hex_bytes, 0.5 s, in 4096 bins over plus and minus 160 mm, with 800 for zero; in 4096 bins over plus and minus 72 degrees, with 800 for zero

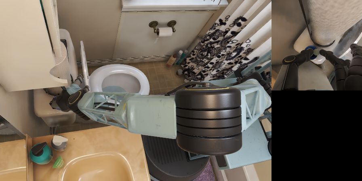R -136 960 371, -38 82 42, 75 0 66, 18, tips 0 -22 176, 30 111 167, 0 19 178, -30 111 168. Camera 1017, 18 90 40, 98 -20 0

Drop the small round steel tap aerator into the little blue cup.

7F473F879805802855F9F800800800800800800800800800800800800
